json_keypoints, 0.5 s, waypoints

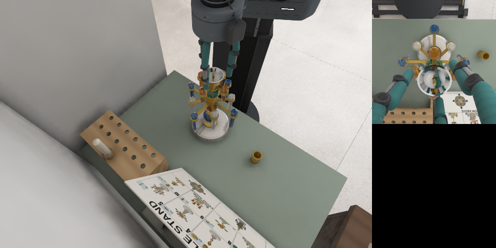R 394 -74 286, 0 0 -100, -23 97 0, 70. Base. Camera 792 -32 706, -48 -17 -86, -21 97 -7
{"arm": {"points": [394.0, -74.3, 405.6, 404.4, -117.8, 285.5, 383.6, -30.3, 285.7]}, "base": [0.0, 0.0, 0.000]}

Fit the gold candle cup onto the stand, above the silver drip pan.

{"arm": {"points": [395.9, -71.0, 445.5, 406.6, -114.6, 325.5, 385.4, -27.2, 325.6]}}
